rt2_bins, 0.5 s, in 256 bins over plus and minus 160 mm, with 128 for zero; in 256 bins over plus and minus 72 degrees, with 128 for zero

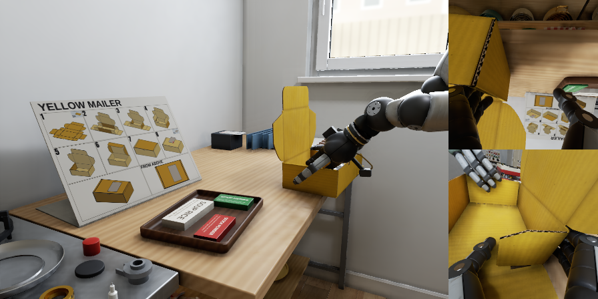R 570 -83 868, 54 81 -25, 84 -48 27, 90, tips 0 -55 145, 23 53 146, 0 53 147, -23 52 147. L 588 173 908, 68 -21 -70, 29 96 -1, 108, tips 0 59 145, 23 -60 145, 0 -66 147, -23 -58 144. Base. Camera 550 1008 1138, 30 -93 -20, -95 -31 -1

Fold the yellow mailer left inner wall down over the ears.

0 128 128 128 128 128 128 53 128 128 128 128 128 128 128 128 128 128 128 128 130 131 144 130 127 128 38 128 128 128 128 128 128 128 128 128 128 128 128 128 128 128
